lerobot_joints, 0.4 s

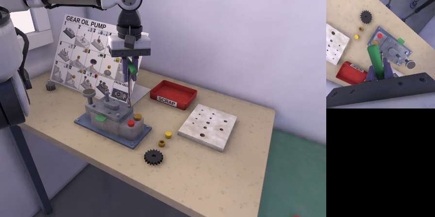R joints -66 99 81 124 75 93 73, 622 16 197, -4 -1 -100, -75 67 2, 16. Torso joints 676. Base. Camera 124 -335 517, 74 34 -58, 46 -88 7
{"j1.pos": -65.8, "j2.pos": 99.3, "j3.pos": 81.2, "j4.pos": 123.9, "j5.pos": 75.1, "j6.pos": 92.6, "j7.pos": 72.7, "grip.pos": 14, "t1.pos": 676.1, "forward.pos": 0.0, "left.pos": 0.0, "turn_left.pos": 0.0}

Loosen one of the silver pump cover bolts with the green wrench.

{"j1.pos": -66.0, "j2.pos": 99.3, "j3.pos": 81.2, "j4.pos": 123.7, "j5.pos": 74.9, "j6.pos": 92.8, "j7.pos": 73.0, "grip.pos": 0, "t1.pos": 676.1, "forward.pos": 0.0, "left.pos": 0.0, "turn_left.pos": 0.0}
